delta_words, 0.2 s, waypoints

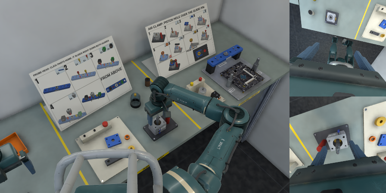R 58 923 669, 0 100 0, -83 0 -56, 70. L -359 659 271, 0 100 0, 82 0 57, 110. Base. Camera 1860, 0 76 65, 100 0 0

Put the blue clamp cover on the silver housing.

R up 11 L right 0
